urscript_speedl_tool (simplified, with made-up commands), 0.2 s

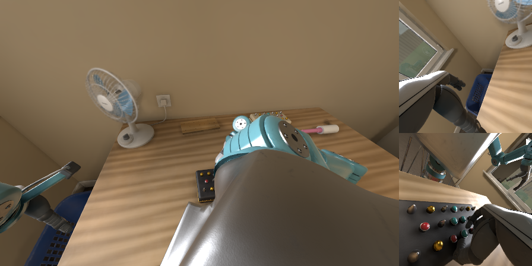R 95 513 316, -4 100 -4, -72 -6 -69, 18, tips 17 24 107, 17 68 108, 7 44 68. L -335 336 100, 0 100 0, 93 0 -38, 96, tips 15 12 123, 21 -106 124, 4 -106 125. Base. Head -68 42. Camera 562, 0 67 75, 100 0 0

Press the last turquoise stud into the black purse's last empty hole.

right: speedl(in_tool([0.000, 0.001, -0.015, 0.00, 0.00, 0.00]), a=5)
right: rq_move(209)
right: set_thumb([0.000, 0.000, 0.000])
right: set_index([0.000, 0.003, -0.005])
right: set_middle([0.000, -0.004, 0.018])
left: speedl(in_tool([0.000, 0.000, 0.000, 0.00, 0.00, 0.00]), a=5)
left: rq_move(0)
left: set_thumb([0.000, 0.000, 0.000])
left: set_index([0.000, 0.000, 0.000])
left: set_middle([0.000, 0.000, 0.000])
set_base([0.000, 0.000, 0.00])
set_head([0.00, 0.00])
